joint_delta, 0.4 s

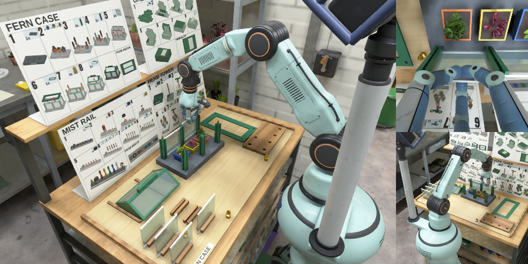R joints 7 36 84 -1 53 -62, 578 -79 139, 4 -3 -100, 57 82 0, 1, tips 0 -8 146, 6 2 146, -10 5 147. Torso joints 321. Base. Camera -25 793 810, 44 -69 -57, -84 -54 0

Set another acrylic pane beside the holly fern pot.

R498510505499484502499t500507496i489498494m516491490
